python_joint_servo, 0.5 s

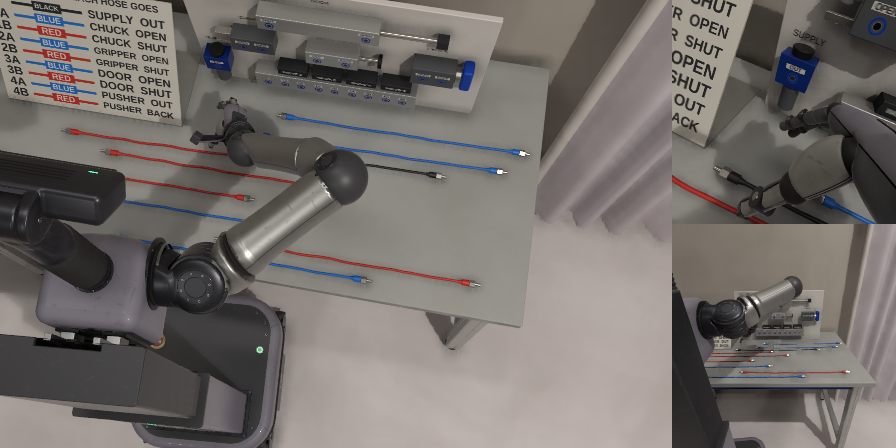R joints 122 53 28 128 13 29 -36, 462 -86 880, 7 54 -84, 99 -13 0, 78, tips 13 -6 105, 20 83 106, 5 87 106, -9 34 55. Torso joints 761. Base. Camera -178 -425 2281, 30 4 -95, 9 -100 -2
arm.servo_j([2.127, 0.920, 0.497, 2.226, 0.225, 0.502, -0.636])
arm.gripper.move(0.078)
arm.move_thumb(0.013, -0.006, 0.105)
arm.move_index(0.020, 0.083, 0.106)
arm.move_middle(0.005, 0.087, 0.106)
arm.move_ring(-0.009, 0.034, 0.055)
torso.move(0.761)
base.move(0.000, 0.000, 0.000)

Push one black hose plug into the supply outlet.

arm.servo_j([1.881, 0.810, 0.640, 2.118, 0.107, 0.557, -0.543])
arm.gripper.move(0.041)
arm.move_thumb(0.013, 0.014, 0.105)
arm.move_index(0.020, 0.064, 0.106)
arm.move_middle(0.005, 0.064, 0.106)
arm.move_ring(-0.009, 0.034, 0.056)
